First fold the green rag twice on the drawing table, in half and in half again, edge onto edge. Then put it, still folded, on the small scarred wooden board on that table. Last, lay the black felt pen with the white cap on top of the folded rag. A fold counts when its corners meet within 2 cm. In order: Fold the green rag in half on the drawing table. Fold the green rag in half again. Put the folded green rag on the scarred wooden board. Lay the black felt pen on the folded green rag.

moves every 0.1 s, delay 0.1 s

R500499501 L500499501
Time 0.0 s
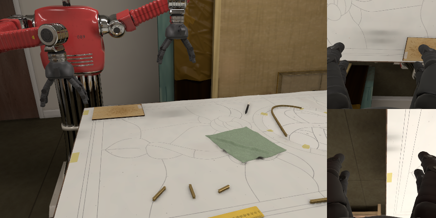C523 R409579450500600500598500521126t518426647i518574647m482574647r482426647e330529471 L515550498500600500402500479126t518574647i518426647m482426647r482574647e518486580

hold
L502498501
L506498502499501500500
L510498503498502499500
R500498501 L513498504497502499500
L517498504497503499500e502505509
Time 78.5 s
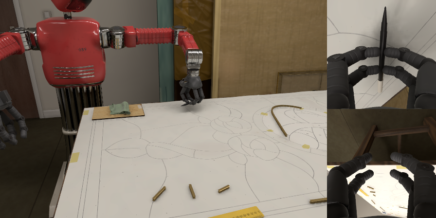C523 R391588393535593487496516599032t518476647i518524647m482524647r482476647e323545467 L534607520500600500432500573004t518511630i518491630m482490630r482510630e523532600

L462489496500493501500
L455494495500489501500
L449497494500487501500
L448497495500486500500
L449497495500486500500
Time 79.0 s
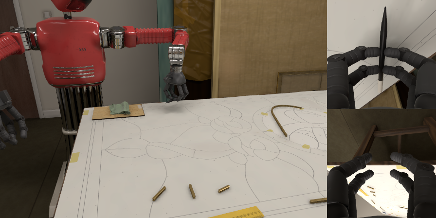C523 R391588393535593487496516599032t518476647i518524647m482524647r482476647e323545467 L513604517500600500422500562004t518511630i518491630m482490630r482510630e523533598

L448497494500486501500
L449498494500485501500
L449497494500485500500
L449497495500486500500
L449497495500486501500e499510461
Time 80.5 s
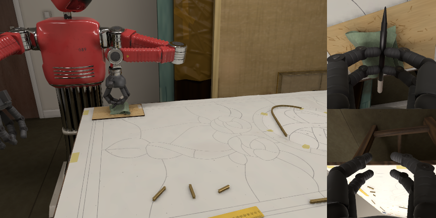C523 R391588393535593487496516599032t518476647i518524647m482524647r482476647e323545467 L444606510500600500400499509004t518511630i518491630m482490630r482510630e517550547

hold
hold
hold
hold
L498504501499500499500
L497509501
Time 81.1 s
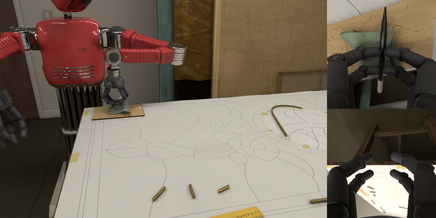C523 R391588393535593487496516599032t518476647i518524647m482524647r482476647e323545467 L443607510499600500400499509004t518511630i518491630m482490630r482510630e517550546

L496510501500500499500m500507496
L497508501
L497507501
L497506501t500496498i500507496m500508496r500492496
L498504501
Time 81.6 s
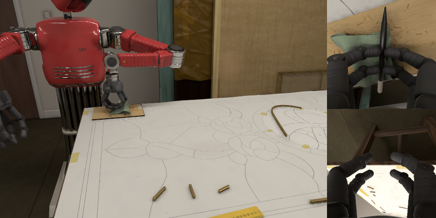C523 R391588393535593487496516599032t518476647i518524647m482524647r482476647e323545467 L441613510501600500400501509004t518511630i518491630m482490630r482510630e515554545

hold
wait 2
Lt500497498i500506497m500506497r500493497
Lt500501500i500500499m500500499r500499499
Lt500506500i500493500m500494500r500506500
Lt500507500i500491500m500492500r500508500
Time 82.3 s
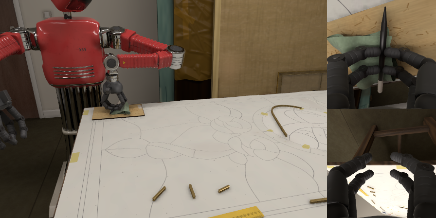C523 R391588393535593487496516599032t518476647i518524647m482524647r482476647e323545467 L441613510501600500400501509006t518512630i518490630m482489630r482511630e515554544

Lt500506501i500491501m500492501r500509501
Li500495501m500495501r500505501
Lm500498500r500502500
hold
Lt500499500
hold
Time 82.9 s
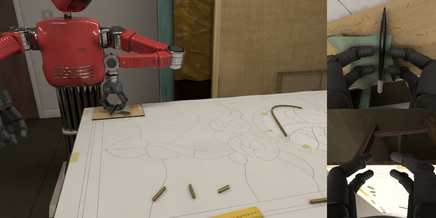C523 R391588393535593487496516599032t518476647i518524647m482524647r482476647e323545467 L441613510501600500400501509022t518519631i518481631m482481631r482519631e515554544

L500494501
L500486501
L501479500
L503476500500501500500
L511475499499503499500
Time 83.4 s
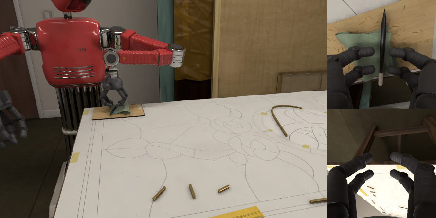C523 R391588393535593487496516599032t518476647i518524647m482524647r482476647e323545467 L441606510501600499400501509021t518518631i518481631m482481631r482519631e516551544

L522474497497505498500
L531473496496508498500
L539471494496510497500
L540473494495510497500
L537475494495510497500
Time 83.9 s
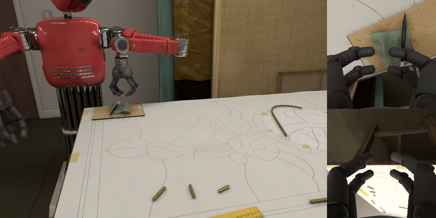C523 R391588393535593487496516599032t518476647i518524647m482524647r482476647e323545467 L456593508504600493403505522021t518518631i518481631m482481631r482519631e521543555

L531479496496509497500
L523484497498506498500
L515489498499504499500
L507494499499502499500
hold
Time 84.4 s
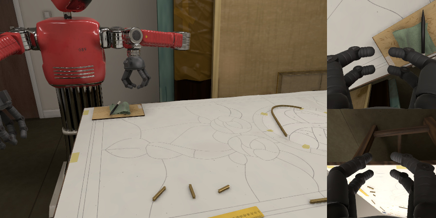C523 R391588393535593487496516599032t518476647i518524647m482524647r482476647e323545467 L470585505506599487406510534021t518518631i518481631m482481631r482519631e524537570

L499499501
hold
hold
hold
hold
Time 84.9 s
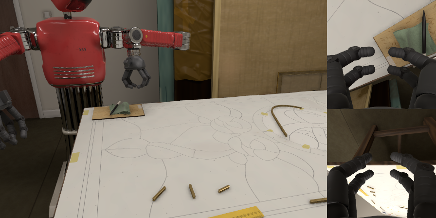C523 R391588393535593487496516599032t518476647i518524647m482524647r482476647e323545467 L470585505506599487406510534021t518518631i518481631m482481631r482519631e524537570

hold
hold
hold
hold
hold
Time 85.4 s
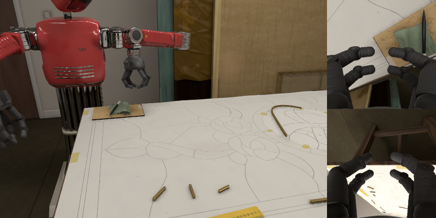C523 R391588393535593487496516599032t518476647i518524647m482524647r482476647e323545467 L470585505506599487406510534021t518518631i518481631m482481631r482519631e524538570

done
